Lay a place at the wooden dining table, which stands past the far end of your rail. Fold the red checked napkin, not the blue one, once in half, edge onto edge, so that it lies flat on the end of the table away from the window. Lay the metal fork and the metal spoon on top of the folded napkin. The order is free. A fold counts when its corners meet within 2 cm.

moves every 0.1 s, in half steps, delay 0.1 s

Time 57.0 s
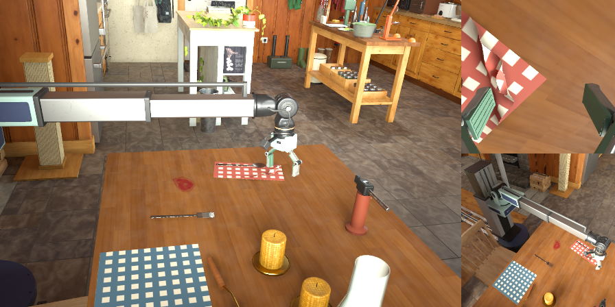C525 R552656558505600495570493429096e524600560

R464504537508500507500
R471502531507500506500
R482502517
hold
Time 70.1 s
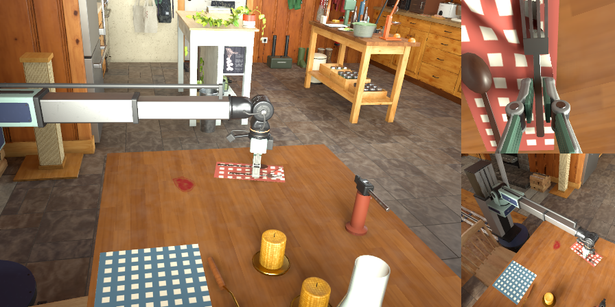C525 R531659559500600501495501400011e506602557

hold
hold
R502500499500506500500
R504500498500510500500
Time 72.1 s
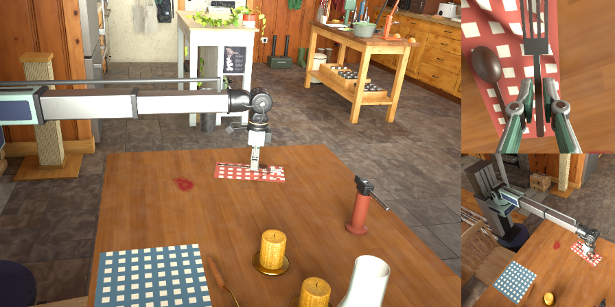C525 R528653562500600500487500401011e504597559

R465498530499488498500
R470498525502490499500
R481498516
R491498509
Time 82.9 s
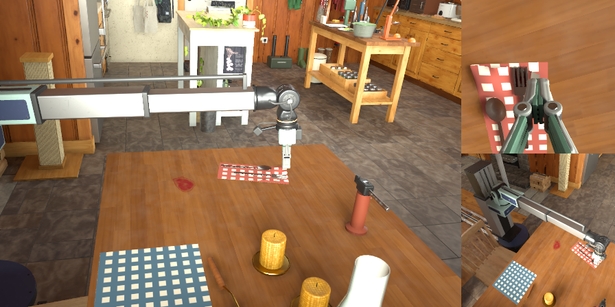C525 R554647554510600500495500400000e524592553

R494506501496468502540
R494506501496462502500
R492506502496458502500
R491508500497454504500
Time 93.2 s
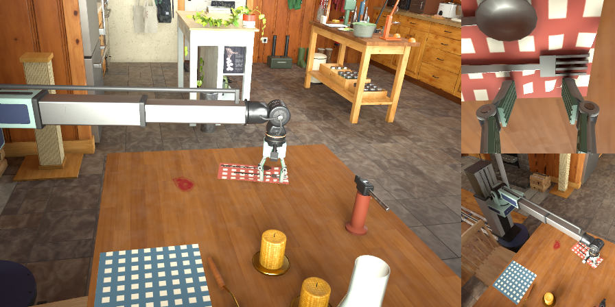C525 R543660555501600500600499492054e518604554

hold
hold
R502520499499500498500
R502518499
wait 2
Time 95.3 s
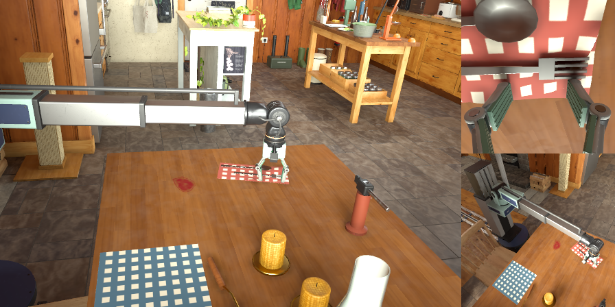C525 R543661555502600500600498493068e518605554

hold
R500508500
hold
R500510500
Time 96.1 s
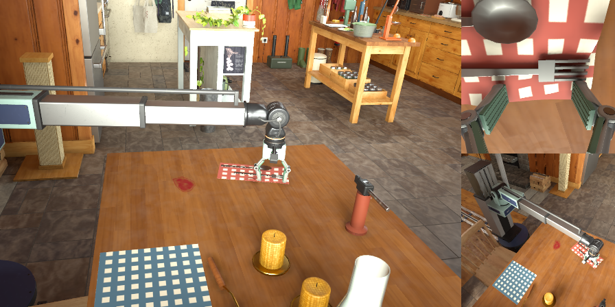C525 R543662555502600500600498493078e517606554

R500486500
R502474499
R504458500
R508452498
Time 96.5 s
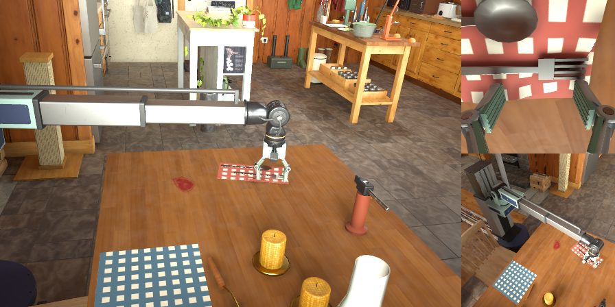C525 R543660555502600500600498493079e517604554

R511458499
R511470499
R508482498
hold
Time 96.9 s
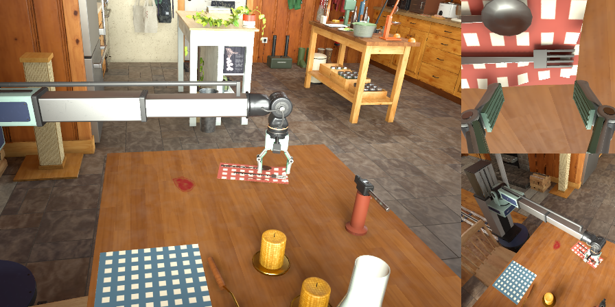C525 R545653555502600500600498493079e519597554

hold
hold
hold
R490486502500500500517
R479472503
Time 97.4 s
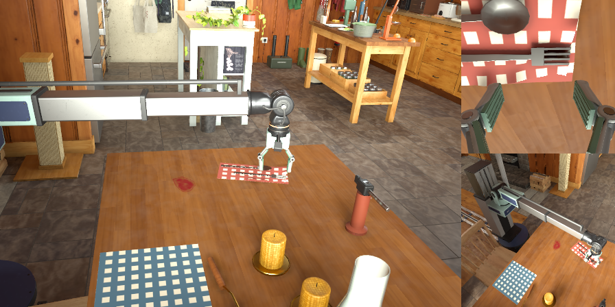C525 R545652554502600500600498493079e519596553

R462448504
R449434504
R438420505
R434412505
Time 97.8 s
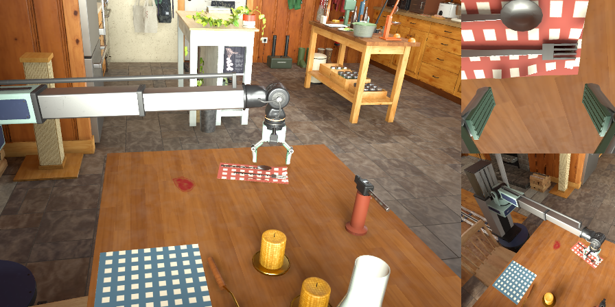C525 R539644555502600500600498493096e512587554

R434412505
R438418505
R449432504
R461448503
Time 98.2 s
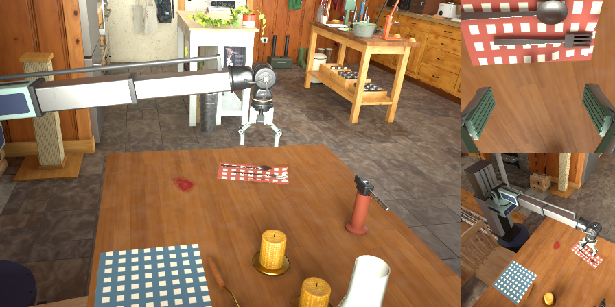C525 R529630556502600500600498493096e503577555

R478470499
R489486501
hold
hold
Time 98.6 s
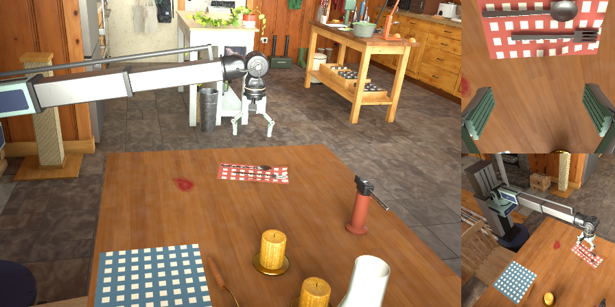C525 R524624556502600500600498493096e499571555

hold
hold
hold
hold
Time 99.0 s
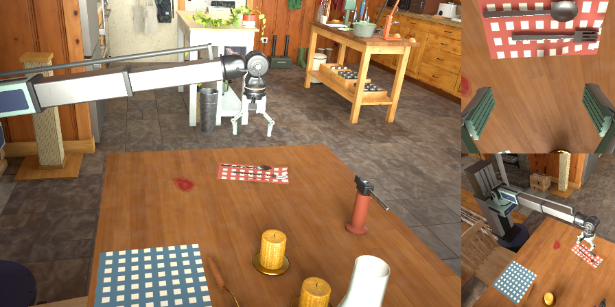C525 R524623556502600500600498493096e499571555

hold
hold
hold
hold
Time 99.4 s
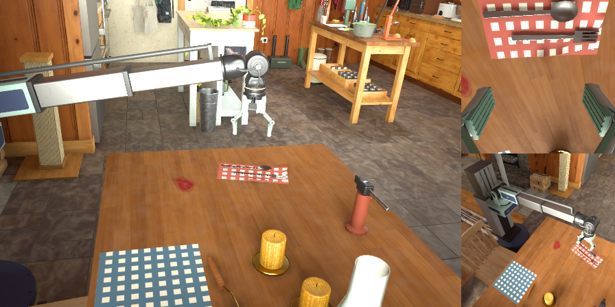C525 R524623556502600500600498493096e499571555

done
